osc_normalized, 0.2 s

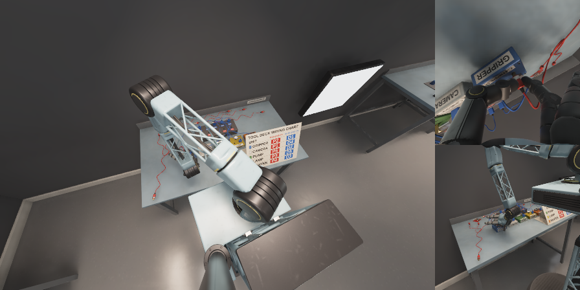R 567 179 905, 73 -3 -69, 47 75 46, 6, tips 0 10 163, 30 126 156, 0 39 181, -30 125 156. Camera 3 176 1890, 49 -21 -85, -40 -92 0

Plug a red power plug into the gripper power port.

[-0.002, 0.000, -0.011, 0.000, 0.000, 0.000, 1.00, 0.000, 0.000, 0.000, 0.000, 0.000, 0.000, 0.000, 0.000, 0.000, 0.000, 0.000, 0.000]
